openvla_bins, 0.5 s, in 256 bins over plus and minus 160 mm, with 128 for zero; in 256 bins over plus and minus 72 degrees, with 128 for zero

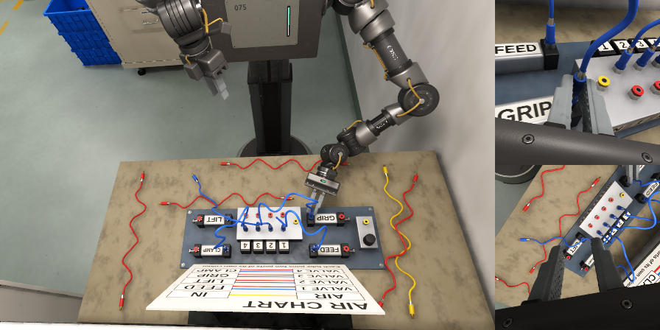R -75 -189 753, 30 57 76, 73 38 -57, 30. L 222 156 990, -36 93 -2, -89 -34 30, 12. Base. Camera 1048, -11 -49 -87

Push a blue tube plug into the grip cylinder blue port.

128 128 128 128 128 128 70 129 134 138 128 128 128 0 128 128 128
